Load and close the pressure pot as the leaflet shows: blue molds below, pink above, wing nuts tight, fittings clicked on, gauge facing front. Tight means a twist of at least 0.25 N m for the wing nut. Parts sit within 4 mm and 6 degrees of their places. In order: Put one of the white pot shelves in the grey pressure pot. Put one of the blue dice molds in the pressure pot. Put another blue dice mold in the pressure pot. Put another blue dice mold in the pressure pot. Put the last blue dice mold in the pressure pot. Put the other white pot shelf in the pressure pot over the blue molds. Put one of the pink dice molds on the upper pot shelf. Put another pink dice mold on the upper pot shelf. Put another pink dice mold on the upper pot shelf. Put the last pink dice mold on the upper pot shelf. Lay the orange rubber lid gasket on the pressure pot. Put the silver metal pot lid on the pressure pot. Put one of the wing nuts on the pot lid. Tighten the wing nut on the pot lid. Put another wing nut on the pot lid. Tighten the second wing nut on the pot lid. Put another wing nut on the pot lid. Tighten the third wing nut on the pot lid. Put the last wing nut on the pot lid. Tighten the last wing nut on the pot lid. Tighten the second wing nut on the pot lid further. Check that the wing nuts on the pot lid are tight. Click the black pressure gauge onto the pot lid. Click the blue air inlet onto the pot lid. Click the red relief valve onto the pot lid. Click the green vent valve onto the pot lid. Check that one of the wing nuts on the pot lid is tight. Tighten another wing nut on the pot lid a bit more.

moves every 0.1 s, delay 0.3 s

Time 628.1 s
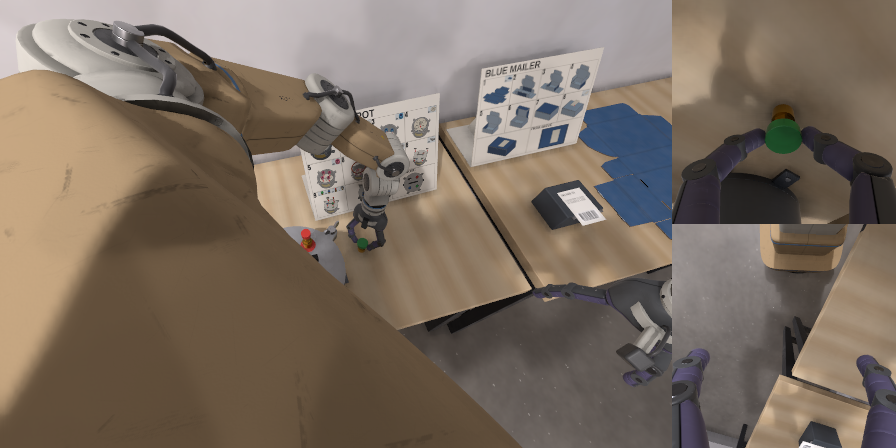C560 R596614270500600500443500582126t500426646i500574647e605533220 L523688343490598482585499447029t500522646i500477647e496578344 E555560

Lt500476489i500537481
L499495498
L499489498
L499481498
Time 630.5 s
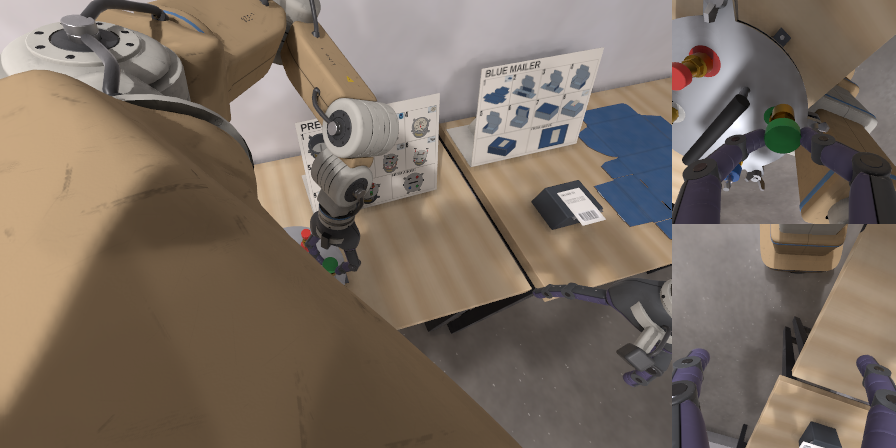C560 R596614270500600500443500582126t500426646i500574647e605533220 L499639305491598482588499452024t500520645i500479646e484552361 E555560

L497502496
L499499498
hold
hold
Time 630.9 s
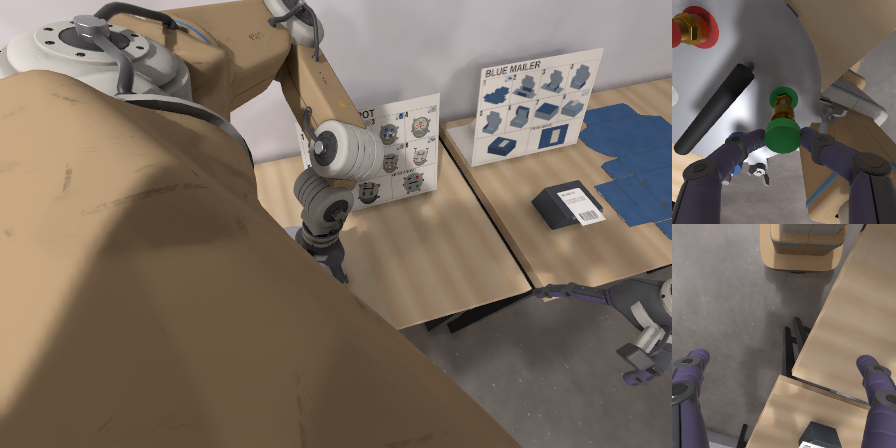C560 R596614270500600500443500582126t500426646i500574647e605533220 L494643300491598482588499452024t500520645i500479646e484558359 E555560

hold
hold
L501499499
hold
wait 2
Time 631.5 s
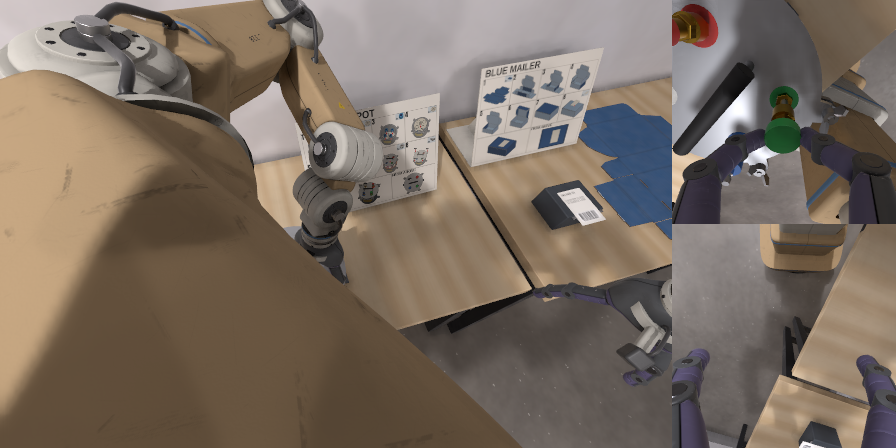C560 R596614270500600500443500582126t500426646i500574647e605533220 L494643300491598482587499452024t500520645i500479646e484558359 E555560

L500501498501500501500
L500502497
L500503497
L500505498501500500500
L500505499
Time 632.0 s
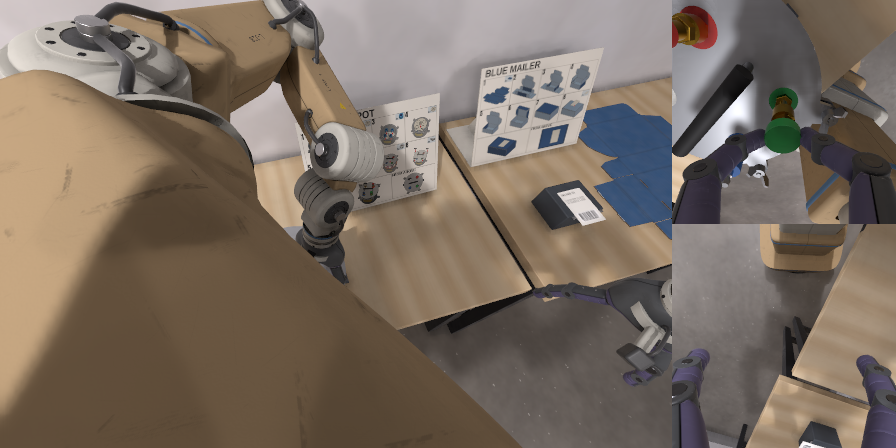C560 R596614270500600500443500582126t500426646i500574647e605533220 L494643301490598482588500452024t500520645i500479646e485558359 E555560

L500503499
hold
hold
hold
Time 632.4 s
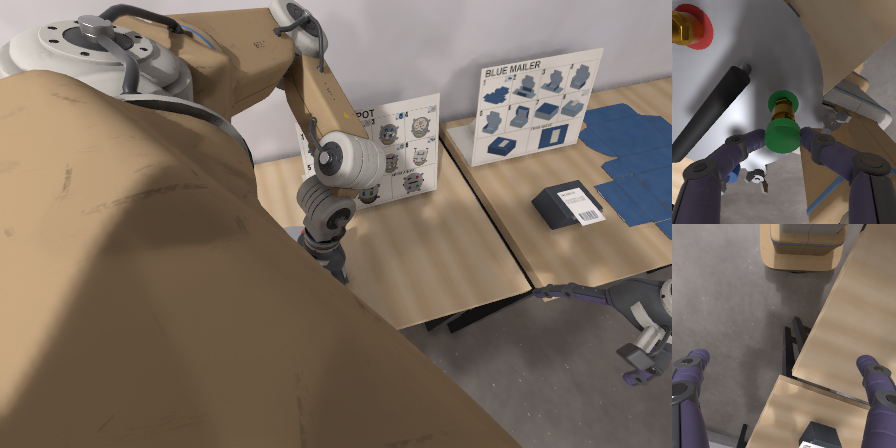C560 R596614270500600500443500582126t500426646i500574647e605533220 L494646300490598483588501452024t500520645i500479646e486560358 E555560

L499501499
L499502499
L500503499
L500503499
L500503498
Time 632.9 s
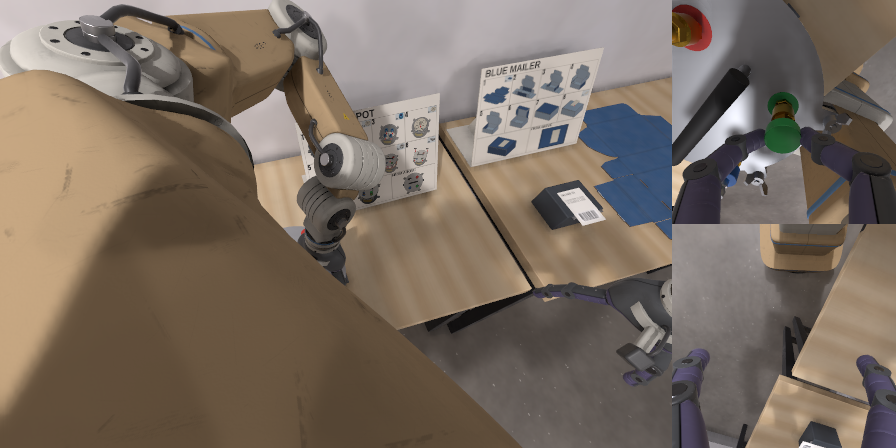C560 R596614270500600500443500582126t500426646i500574647e605533220 L494647300490598483588501452024t500520645i500479646e485561358 E555560

L500503498
L500503499
L500503499
L500503499
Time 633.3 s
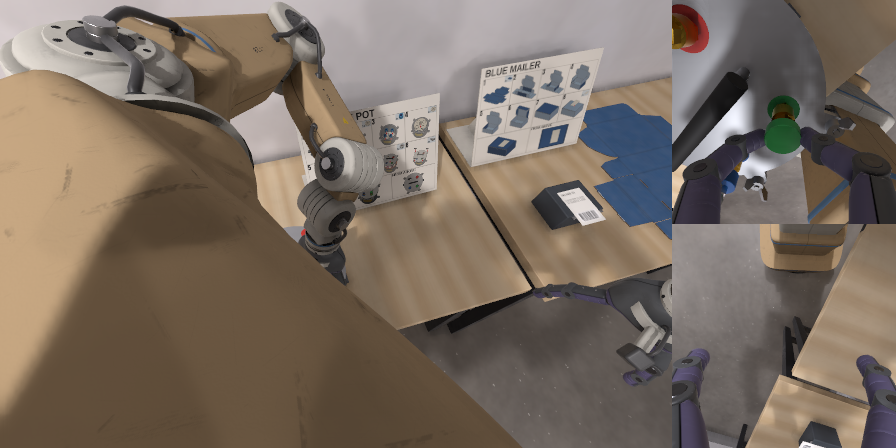C560 R596614270500600500443500582126t500426646i500574647e605533220 L494649300490598483587501452024t500520645i500479646e485561358 E555560

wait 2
L500501499
L500499499
L500497499
L500496499
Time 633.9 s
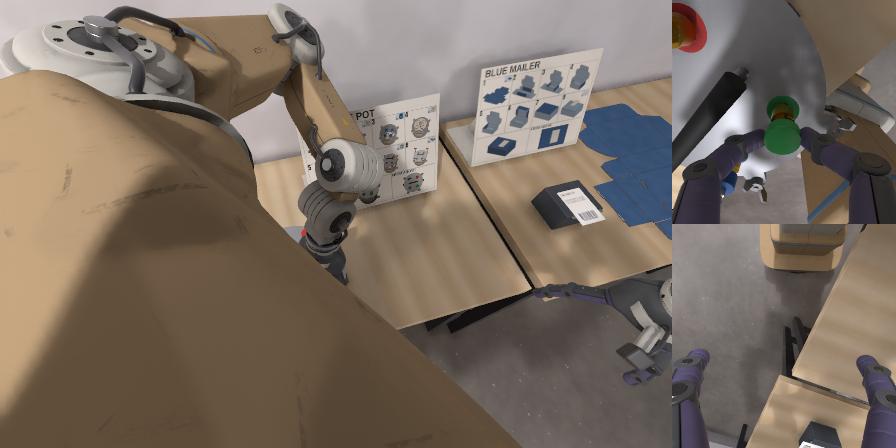C560 R596614270500600500443500582126t500426646i500574647e605533220 L495649301490598483588501452024t500519645i500479646e485562358 E555560

L500496499
hold
hold
Lt500487496i500520493
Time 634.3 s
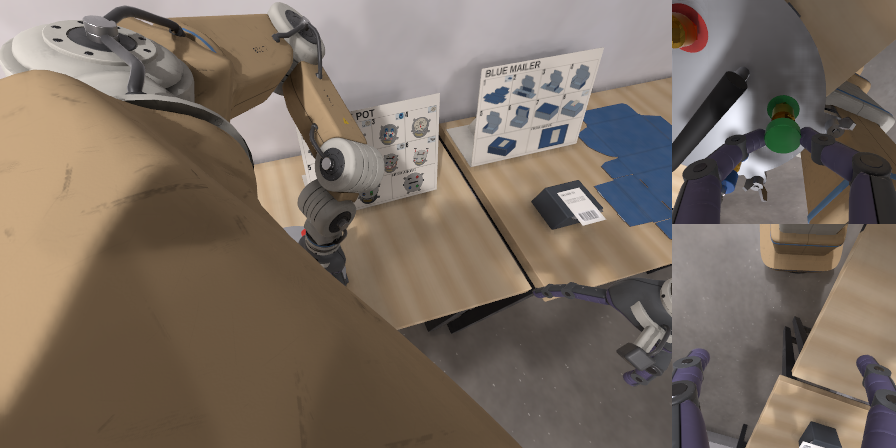C560 R596614270500600500443500582126t500426646i500574647e605533220 L494648300490598483588501452024t500520645i500479646e485561358 E555560

Lt500500499i500501500
Lt500502500i500498500
Lt500504500i500496500
Lt500510500i500491499
Lt500511500i500489499
Lt500507500i500493500
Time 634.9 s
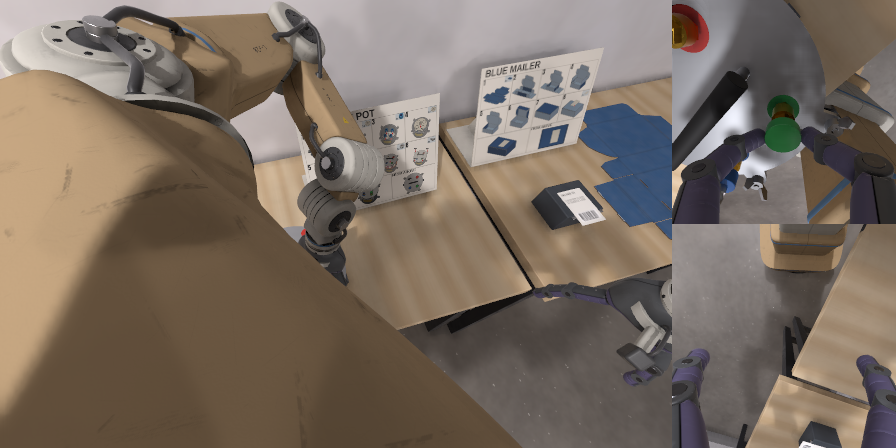C560 R596614270500600500443500582126t500426646i500574647e605533220 L495648300490598483588501452030t500523646i500476647e485561358 E555560

hold
hold
Li500501500
hold
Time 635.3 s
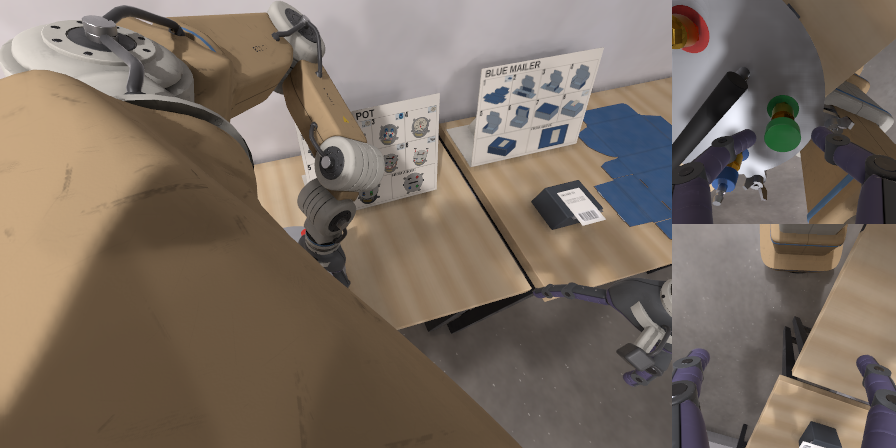C560 R596614270500600500443500582126t500426646i500574647e605533220 L495648301490598483588501452049t500533646i500467646e485561358 E555560

hold
L500495499
L500491499
L501486500
L502483501
L503481501
L502482502e506480504
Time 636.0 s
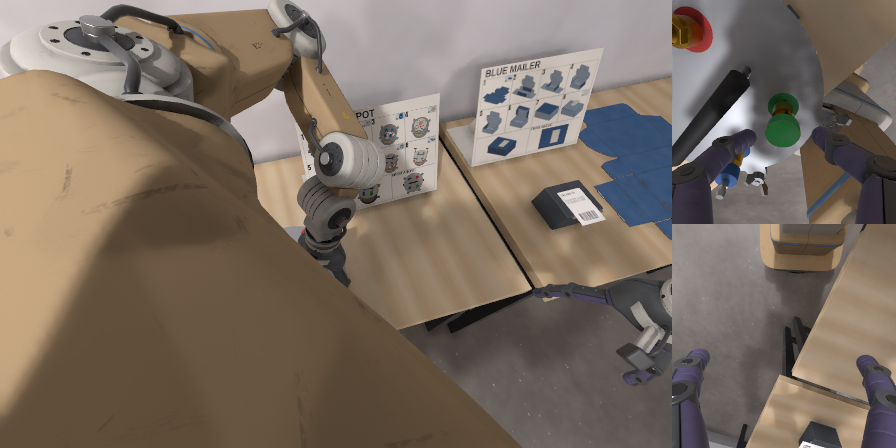C560 R596614270500600500443500582126t500426646i500574647e605533220 L495645301490598483588501452048t500533646i500468646e485559359 E555560

L501485501e506479503
L501490500e504485502
Le502492501
hold
